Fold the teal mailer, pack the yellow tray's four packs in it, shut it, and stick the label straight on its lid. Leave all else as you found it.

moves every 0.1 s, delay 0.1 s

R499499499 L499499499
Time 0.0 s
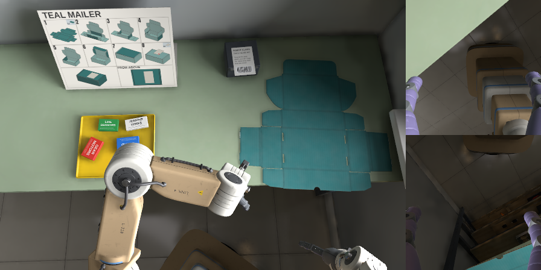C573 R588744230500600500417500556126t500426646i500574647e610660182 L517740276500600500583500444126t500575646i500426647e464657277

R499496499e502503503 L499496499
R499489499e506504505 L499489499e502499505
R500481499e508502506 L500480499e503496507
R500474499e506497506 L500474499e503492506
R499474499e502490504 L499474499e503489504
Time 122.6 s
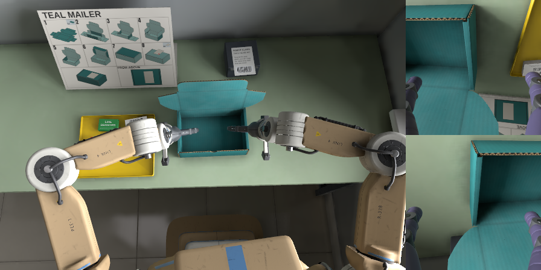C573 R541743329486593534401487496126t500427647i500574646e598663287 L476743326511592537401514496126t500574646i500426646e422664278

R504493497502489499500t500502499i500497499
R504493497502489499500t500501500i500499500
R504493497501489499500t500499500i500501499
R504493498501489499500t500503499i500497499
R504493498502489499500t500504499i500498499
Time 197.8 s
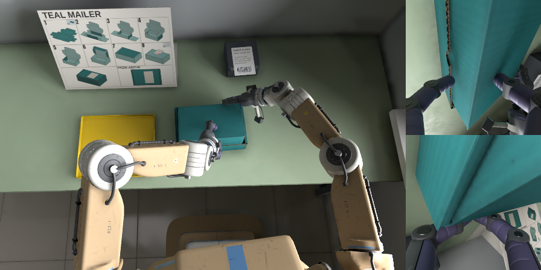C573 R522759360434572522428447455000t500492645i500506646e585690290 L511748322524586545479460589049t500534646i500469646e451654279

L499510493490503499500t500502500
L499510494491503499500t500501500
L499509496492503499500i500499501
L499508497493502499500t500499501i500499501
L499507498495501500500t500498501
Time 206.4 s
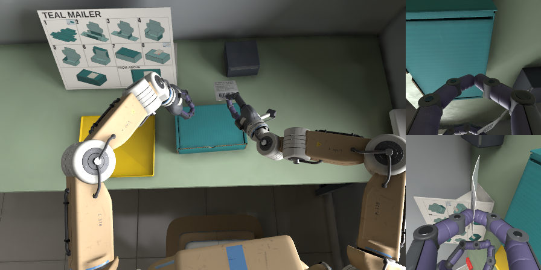C573 R521732350456544578504588453000t500494645i500505645e604675288 L491741346543589512488492599000t500508645i500495646e440663282

R473504455499500499500e468509505
R476503459e465511504
R485501474 Li500503499
R494499489500501500500
hold
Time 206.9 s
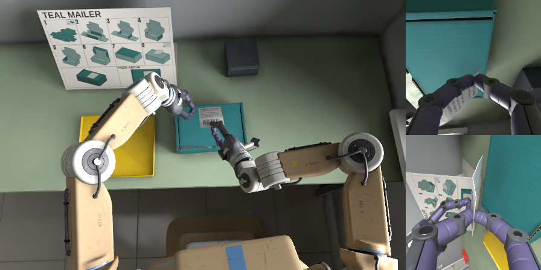C573 R509734327455545577505588452000t500494645i500505645e590679290 L491741346543589512488492599000t500508645i500495646e440663282

hold
hold
hold
hold
R500497497
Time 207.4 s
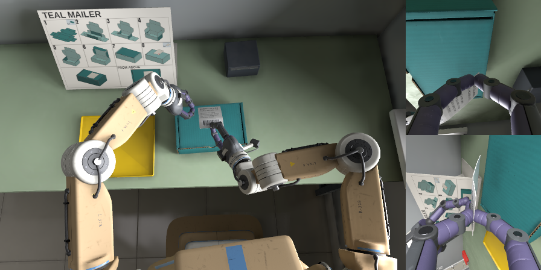C573 R508734327456545578504588452000t500494645i500505645e590680290 L491741346543589513488492599000t500508645i500495646e440663282

hold
R500498498
hold
hold
R501509498499500500500 L508499498
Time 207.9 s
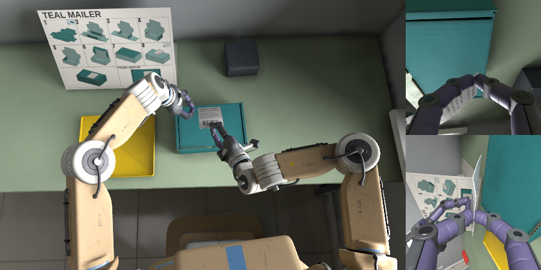C573 R508734327456545578504588452000t500494645i500505645e589680290 L491741346543589513488492599000t500508645i500495646e440663282

R501519498498500500500 L516500497
R502522497498500500500 L521501497
R501520497498500500500 L520501497
R501517496498500500500 L519503497
R500513496 L517506497500500500500
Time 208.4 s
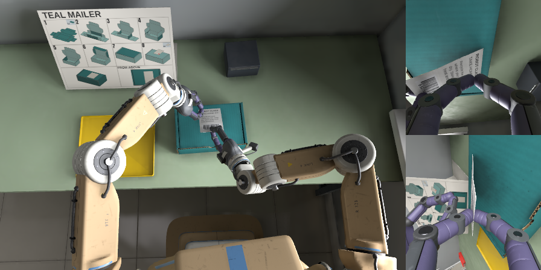C573 R509744326456547576504586449000t500494645i500505645e590683290 L499742345543589512488492599000t500508645i500495646e445665283

R500511496499500500500 L516509498
R500509496 L514510498
R500505496499500500500 L509507498
hold
R500499498
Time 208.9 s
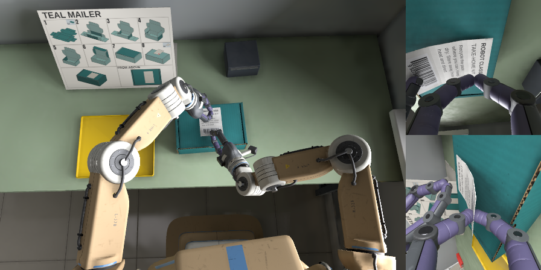C573 R509749325456549576504585448000t500494645i500505645e589685290 L506746345543590512488493599000t500508645i500495646e451669283

R500499499
hold
L500500498
L500508498
L500515498
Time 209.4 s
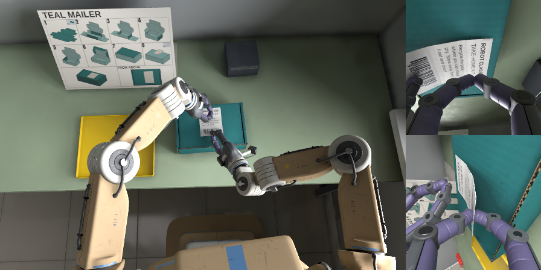C573 R509749325456549576504585448000t500494645i500505645e589685290 L506747345543589512488492599000t500508645i500495646e451669283

L499517498
L499513499
L499510499
L499510499500500501500t500492497i500510496
L499510498t500482491i500526485
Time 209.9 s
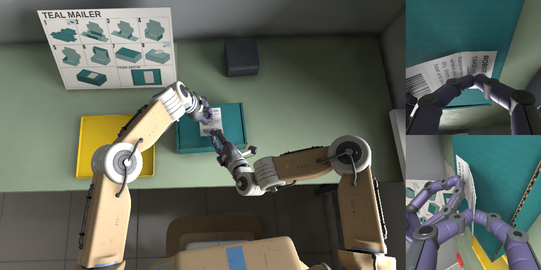C573 R509749325457549576504585448000t500494645i500505646e589685290 L506752345544589512488492599000t500508645i500495645e452673284

Rt500515492i500480489 L499510498t500472483i500538472
Rt500505498i500493497 Lt500472483i500539471
Rt500499500i500501500
Rt500497500i500503500
Rt500495500i500505500
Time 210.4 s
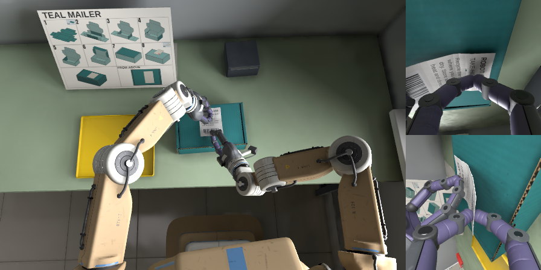C573 R509749325456549576504585448000t500493646i500506646e589685290 L506753346543589513488491599000t500506644i500496645e453674284

Rt500491500i500509500
Rt500493500i500510500
Ri500509500
Rt500499501i500506500
R500499496i500506501
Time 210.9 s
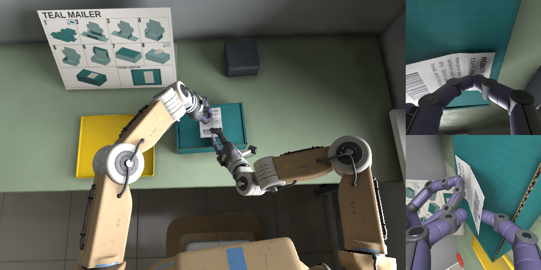C573 R509749325456549576504585448014t500484645i500515646e589684290 L506753346543589513488491599000t500506644i500496645e453674284

R500499495
R500500493
R500500492
R500500492
R500500490
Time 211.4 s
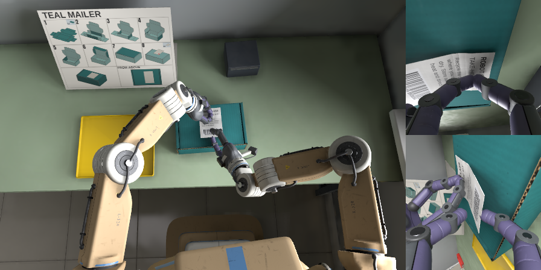C573 R509749324457548576504585448015t500484646i500516647e589685290 L506753346543589513488492599000t500506644i500496645e453674284

R500500489i500504500
R500500488
R500499487
R500500486i500504499
R501499494i500502500
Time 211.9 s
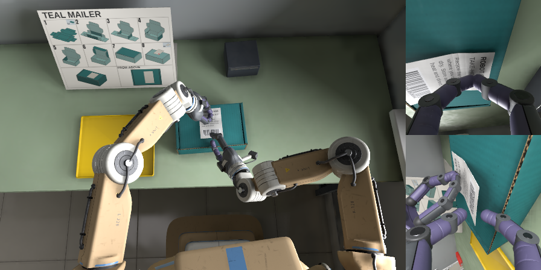C573 R509749320456549576504585448017t500484646i500518647e589687290 L506753346543589513488491599000t500506644i500496645e453674284

Ri500498500
Ri500497500
Ri500497500
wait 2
R499499500
hold
R500499500
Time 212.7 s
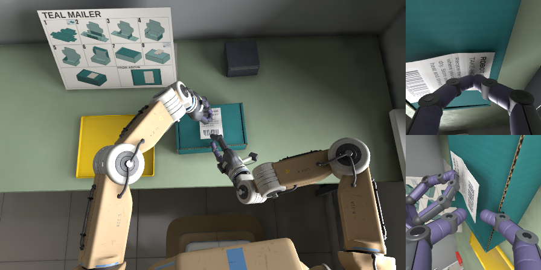C573 R509749320456549576504585448015t500484646i500516647e589688290 L506753346543589513488492599000t500505644i500496645e453674284

hold
hold
hold
R508495495496500500500t500498500i500501500e511502500
R519490492492500500500t500497500i500502500
R530486496489500499500
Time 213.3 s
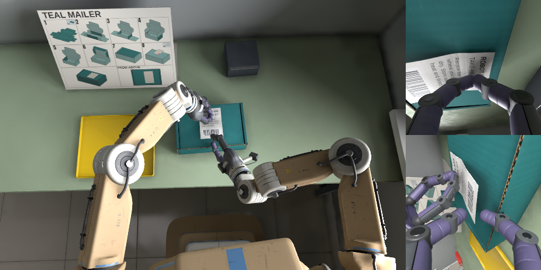C573 R510749319456550575504584446016t500484646i500516647e591688290 L506753346543589513488492599000t500505644i500496645e453674284

R538484502487500499500i500502500
R542483508485500498500
R542483513484500498500t500499500i500502500 L499508497i500538472
R541483517483500498500 L499503496t500482490i500528482
R540483518483500499500t500499500 L499496495498501500500t500500498i500505496
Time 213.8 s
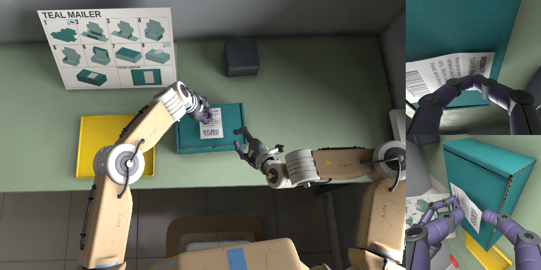C573 R530742321458567560506569428021t500481646i500519647e612681285 L506753346543589513488492599000t500505644i500496645e453674284

R539483518483500499500 L499489492496502500500t500512502i500487502
R537484517483500499500 L499483488495502500500t500513502i500485502
R523489509489500499500 L500484482495502500500
L500489478496502499500
L500496476
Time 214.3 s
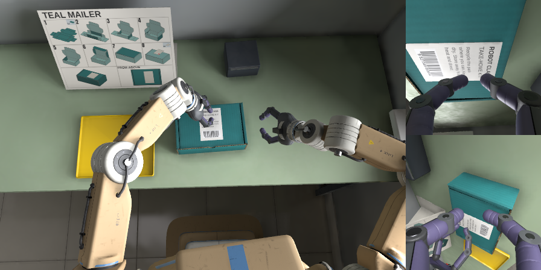C573 R548735330459582540507546411023t500480646i500520647e625673278 L506748342543590506491498600017t500518646i500484646e452670283

L500501477
L500506482
L500510488
L499512493
L499512496
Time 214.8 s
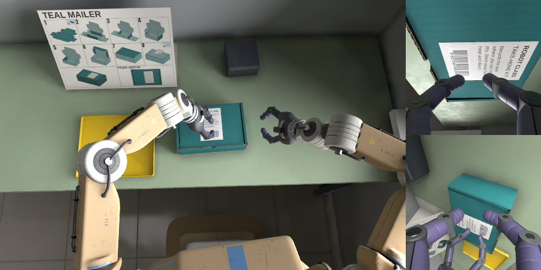C573 R549735330459582539507546411023t500480646i500520647e625673278 L507749333544590504492499600022t500520646i500481647e445667283

L499510498
L499508498
L499508497499500501500
L499508497
Lt500502501
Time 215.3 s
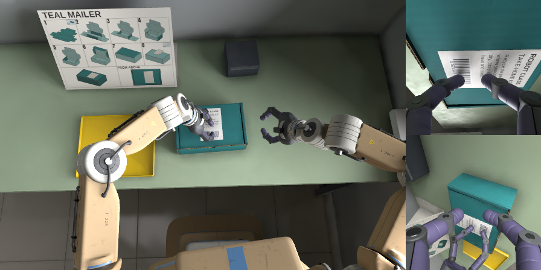C573 R548735330459582539507546411023t500480646i500520647e625673278 L507753332544590505492499600020t500518645i500481647e445669284

Lt500503501
Lt500503502
hold
L498506496t500504502
L494496494
L486484492
L474475488t500502501
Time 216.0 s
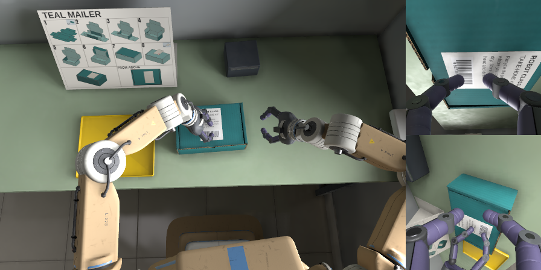C573 R549735330459582539507546411023t500480646i500520647e625673279 L506752331543590504492499600022t500520646i500481647e444669283

L463472484t500499500
L456476481t500498499
L452477480
L451478480
L455480481
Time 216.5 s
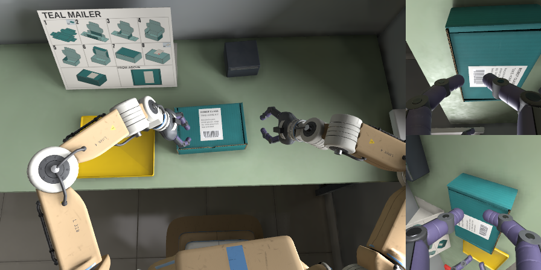C573 R548735330459582539507546411023t500480646i500520647e625673278 L487740324543590505491499600022t500520646i500481647e423658277

L470486487
L488494494
hold
hold
hold
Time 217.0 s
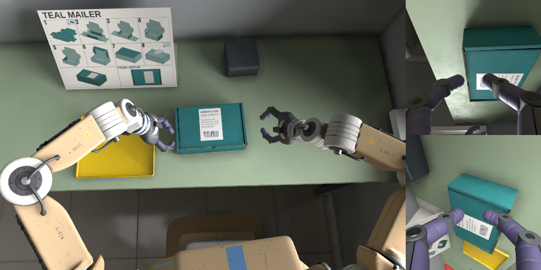C573 R548735330459582539507546411023t500480646i500520647e625673278 L475735319543590504492500600022t500520646i500481647e413655271

hold
hold
hold
hold
hold
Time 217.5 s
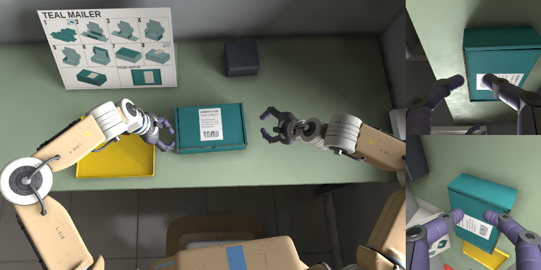C573 R548735330459582539507546411023t500480646i500520647e625673278 L475735319543590504492500600022t500520646i500481647e413654271

hold
hold
hold
hold
hold
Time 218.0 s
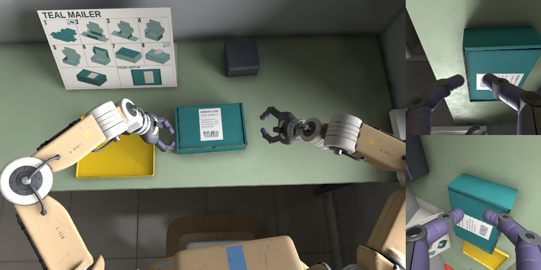C573 R548735330459582539507546411023t500480646i500520647e625673278 L475735319543590504492500600022t500520646i500481647e413654271

done
